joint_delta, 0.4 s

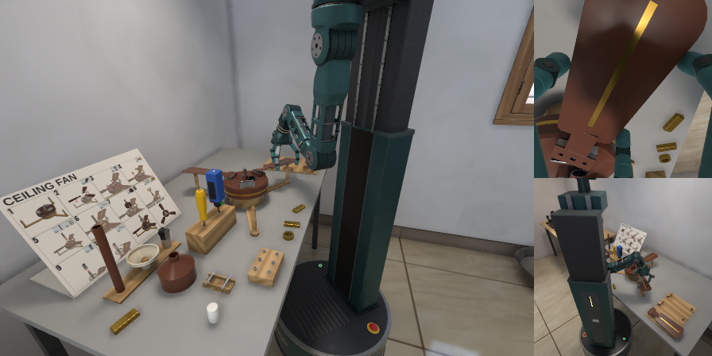R joints 93 -1 125 12 -90 166, 89 -314 839, 1 9 -100, -26 96 8, 112, tips 0 -64 154, 56 33 154, -56 32 154. Torso joints 665. Base. Camera 557 651 1249, -34 -85 -41, -92 38 -3

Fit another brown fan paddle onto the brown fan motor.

R507421564515607490490t500508499i496497499m504497499 B500500500
